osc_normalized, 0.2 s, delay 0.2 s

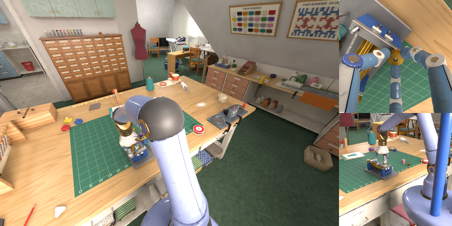R 482 59 111, 0 0 -100, -19 98 0, 20, tips 0 -18 146, 16 9 147, -16 10 146. Camera 15 105 689, 68 -42 -60, -52 -85 0

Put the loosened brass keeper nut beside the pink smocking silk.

[0.000, 0.000, 0.000, -0.001, 0.001, 0.590, 0.93, 0.000, 0.000, 0.000, 0.000, 0.000, 0.000, 0.000, 0.000, 0.000]
